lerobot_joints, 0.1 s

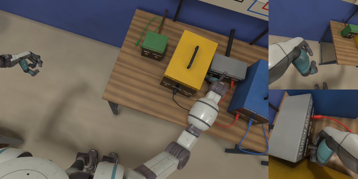R joints 32 37 12 65 28 -69 98, 732 -724 44, 66 36 -65, -14 -80 -58, 6, tips 22 40 131, 27 78 134, 9 56 78. L joints 23 53 0 116 77 -88 50, 540 320 272, -28 -61 -74, -91 -7 40, 13, tips 24 -35 133, 26 -82 135, 9 -55 93. Torso joints 560. Base. Camera 195 -239 1381, 27 1 -96, 14 -99 3
{"right_j1.pos": 31.7, "right_j2.pos": 37.1, "right_j3.pos": 11.7, "right_j4.pos": 64.9, "right_j5.pos": 28.2, "right_j6.pos": -68.5, "right_j7.pos": 97.8, "right_grip.pos": 5, "right_thumb_x.pos": 21.7, "right_thumb_y.pos": 39.9, "right_thumb_z.pos": 131.3, "right_index_x.pos": 27.3, "right_index_y.pos": 77.6, "right_index_z.pos": 134.1, "right_middle_x.pos": 8.5, "right_middle_y.pos": 55.8, "right_middle_z.pos": 78.4, "left_j1.pos": 22.6, "left_j2.pos": 53.0, "left_j3.pos": -0.2, "left_j4.pos": 116.2, "left_j5.pos": 77.5, "left_j6.pos": -88.5, "left_j7.pos": 50.4, "left_grip.pos": 11, "left_thumb_x.pos": 24.4, "left_thumb_y.pos": -34.7, "left_thumb_z.pos": 133.5, "left_index_x.pos": 25.9, "left_index_y.pos": -81.7, "left_index_z.pos": 135.4, "left_middle_x.pos": 8.8, "left_middle_y.pos": -54.6, "left_middle_z.pos": 93.0, "t1.pos": 559.6, "forward.pos": 0.0, "left.pos": 0.0, "turn_left.pos": 0.0}

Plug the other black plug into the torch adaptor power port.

{"right_j1.pos": 33.4, "right_j2.pos": 36.9, "right_j3.pos": 11.0, "right_j4.pos": 62.8, "right_j5.pos": 28.1, "right_j6.pos": -67.7, "right_j7.pos": 97.1, "right_grip.pos": 0, "right_thumb_x.pos": 26.4, "right_thumb_y.pos": 57.2, "right_thumb_z.pos": 124.0, "right_index_x.pos": 30.0, "right_index_y.pos": 59.7, "right_index_z.pos": 125.1, "right_middle_x.pos": 8.5, "right_middle_y.pos": 55.8, "right_middle_z.pos": 78.3, "left_j1.pos": 23.0, "left_j2.pos": 52.8, "left_j3.pos": -0.7, "left_j4.pos": 115.9, "left_j5.pos": 77.3, "left_j6.pos": -88.6, "left_j7.pos": 50.4, "left_grip.pos": 11, "left_thumb_x.pos": 24.4, "left_thumb_y.pos": -34.7, "left_thumb_z.pos": 133.5, "left_index_x.pos": 25.9, "left_index_y.pos": -81.7, "left_index_z.pos": 135.4, "left_middle_x.pos": 8.8, "left_middle_y.pos": -54.6, "left_middle_z.pos": 93.0, "t1.pos": 559.7, "forward.pos": -0.1, "left.pos": 0.0, "turn_left.pos": 0.0}
